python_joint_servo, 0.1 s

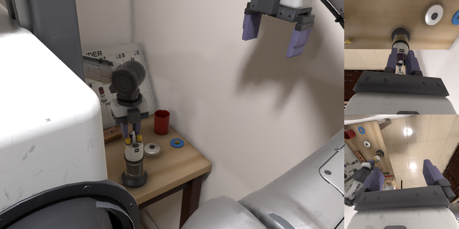R joints 98 6 -70 77 -87 112 -107, 527 39 508, 0 0 -100, 0 -100 0, 94. L joints 41 68 -61 124 67 -85 128, 376 333 171, 0 0 -100, 97 -24 -1, 23. Torso joints 580. Base. Camera 29 -279 692, 53 65 -55, 79 -61 5
right.servo_j([1.705, 0.097, -1.224, 1.345, -1.515, 1.950, -1.859])
right.gripper.move(0.094)
left.servo_j([0.710, 1.194, -1.059, 2.173, 1.163, -1.489, 2.242])
left.gripper.move(0.023)
torso.move(0.580)
base.move(0.000, 0.000, 0.000)

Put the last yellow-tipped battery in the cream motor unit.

right.servo_j([1.704, 0.097, -1.224, 1.346, -1.515, 1.949, -1.858])
left.servo_j([0.728, 1.246, -1.029, 2.217, 1.216, -1.508, 2.237])
